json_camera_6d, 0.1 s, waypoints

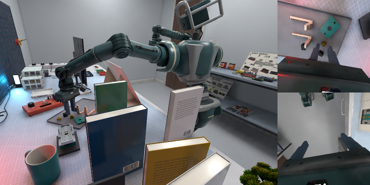R 139 -331 1211, -5 93 38, -86 15 -48, 110. L -362 97 729, -4 92 38, -30 35 -89, 28. Base. Camera 432, 5 -93 -38
{"right": {"position": [0.139, -0.331, 1.211], "rotation": [0.500, 0.348, -0.793, -0.865, 0.151, -0.479], "gripper": 0.110}, "left": {"position": [-0.362, 0.097, 0.729], "rotation": [0.952, 0.153, -0.265, -0.303, 0.349, -0.887], "gripper": 0.028}, "base": [0.000, 0.000, 0.000]}

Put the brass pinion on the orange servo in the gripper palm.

{"right": {"position": [0.139, -0.331, 1.211], "rotation": [0.500, 0.348, -0.793, -0.865, 0.151, -0.479], "gripper": 0.110}, "left": {"position": [-0.363, 0.117, 0.738], "rotation": [0.952, 0.154, -0.266, -0.304, 0.348, -0.887], "gripper": 0.028}, "base": [0.000, 0.000, 0.000]}
